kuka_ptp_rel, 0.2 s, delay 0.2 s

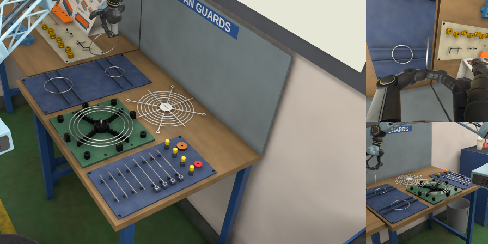R joints -13 58 18 61 2 53 -64, 876 409 213, 3 32 -95, 10 94 32, 0, tips 0 -12 158, 30 110 168, 0 7 160, -30 110 168. Torso joints 637. Camera -142 -1101 1164, 57 53 -63, 74 -67 11

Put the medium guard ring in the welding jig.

PTP_REL {A1 4.03, A2 -4.53, A3 1.58, A4 9.31, A5 -0.43, A6 -2.60, A7 -4.81}
SET_thumb({thumb_x 0.0, thumb_y 1.1, thumb_z -0.1})
SET_index({index_x 0.0, index_y -0.9, index_z 1.2})
SET_middle({middle_x 0.0, middle_y -1.0, middle_z -1.0})
SET_ring({ring_x 0.0, ring_y -0.9, ring_z 0.4})
